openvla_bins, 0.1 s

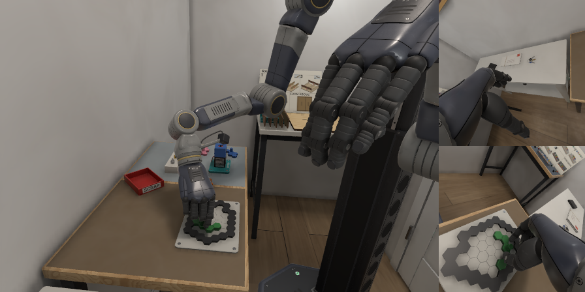R -39 178 630, -2 92 38, 37 36 -86, 11, tips 15 28 124, 15 66 125, 7 42 73, -10 41 65, -21 39 59. L 139 -10 275, -3 92 39, 85 -19 50, 96, tips 15 12 123, 21 -106 124, 4 -106 125, -13 -107 122, -28 -104 102. Base. Camera 443, 3 -92 -39

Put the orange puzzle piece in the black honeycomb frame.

128 125 127 128 128 128 30 128 128 128 128 128 128 128 128 129 128 128 128 128 128 128 128 128 128 128 128 128 255 128 128 128 128 128 128 128 128 128 128 128 128 128 128 128 128 128 128
